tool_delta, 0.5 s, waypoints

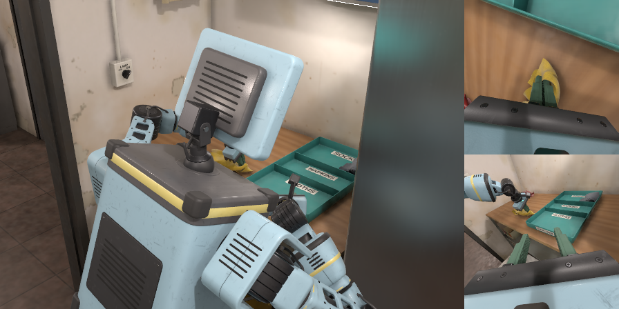R 144 784 1217, 0 27 96, 100 0 0, 50. L 39 936 1670, 23 92 32, -54 40 -74, 2. Base. Camera 969, 0 47 88, 100 0 0

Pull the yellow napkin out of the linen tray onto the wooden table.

R500500500 L502501501499501500498 B500500500
